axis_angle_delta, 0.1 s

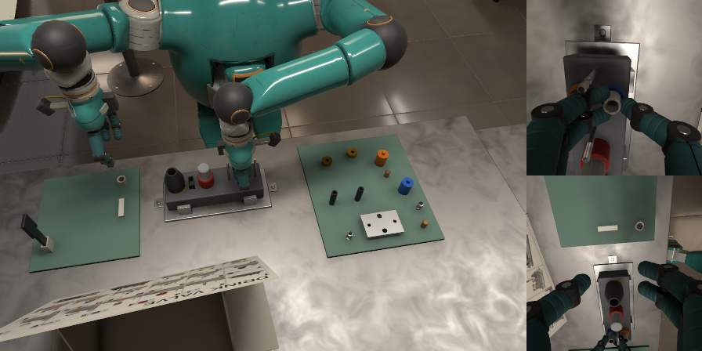R 446 -292 206, 0 1 -100, -100 1 0, 48, tips 0 -33 146, 12 32 146, -12 32 147. L 472 -42 82, -2 3 -100, 100 -1 -2, 8, tips 0 14 145, 12 -12 147, -12 -11 146. Base. Camera 979 -81 821, -56 9 -82, 16 99 1

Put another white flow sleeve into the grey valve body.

right position: 0.0 0.0 0.0; gripper: 4.8; thumb: 0.0 0.0 0.0; index: 0.0 -0.1 0.0; middle: 0.0 0.0 0.0
left position: 0.0 0.0 0.0; rotation: 0.63 0.77 -0.07 0.1; gripper: 0.0; thumb: 0.0 -0.3 -0.1; index: 0.0 0.3 -0.1; middle: 0.0 0.1 0.0
base: 0.0 0.0 0.0
